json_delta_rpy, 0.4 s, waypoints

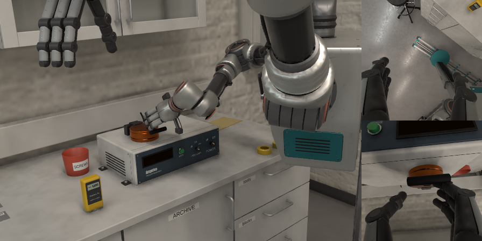R 628 -267 207, 72 -39 -57, 49 87 1, 63, tips 0 -41 145, 23 30 146, 0 39 146, -23 31 147. L 382 453 568, 0 0 -100, 0 -100 0, 126, tips 0 76 145, 23 -74 147, 0 -74 147, -23 -74 147. Base. Camera -13 994 639, 38 -88 -29, -92 -38 -5

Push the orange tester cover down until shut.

{"right": {"position": {"x": -0.4, "y": -0.4, "z": -7.1}, "rotation": {"roll": -0.4, "pitch": 0.4, "yaw": 0.1}, "thumb": {"thumb_x": 0.0, "thumb_y": -0.4, "thumb_z": 0.0}, "index": {"index_x": 0.0, "index_y": 4.3, "index_z": 1.6}, "middle": {"middle_x": 0.0, "middle_y": -0.6, "middle_z": 0.0}, "ring": {"ring_x": 0.0, "ring_y": -0.7, "ring_z": -0.1}}, "left": {"position": {"x": 1.1, "y": -0.3, "z": -0.2}}, "base": {"forward": -0.1, "left": 0.0, "turn_left": 0.0}}
